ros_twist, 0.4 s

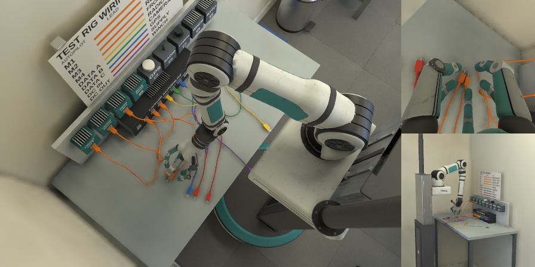R 379 295 930, 12 75 -65, 91 -35 -24, 52, tips 0 -34 147, 33 -11 147, 20 28 147, -20 27 146, -32 -11 147. Base. Camera 192 420 2126, 16 -24 -96, -79 -61 2

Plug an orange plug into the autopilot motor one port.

twist: {linear: {x: 0.002, y: 0.005, z: -0.017}, angular: {x: 0.00, y: -0.01, z: 0.02}}
gripper: {position: 0.052}
thumb: {thumb_x: 0.000, thumb_y: 0.000, thumb_z: 0.000}
index: {index_x: 0.000, index_y: 0.000, index_z: 0.000}
middle: {middle_x: -0.001, middle_y: -0.003, middle_z: 0.000}
ring: {ring_x: 0.000, ring_y: 0.000, ring_z: 0.000}
little: {little_x: 0.003, little_y: 0.001, little_z: 0.000}
cmd_vel: {linear: {x: 0.000, y: 0.000}, angular: {z: 0.000}}
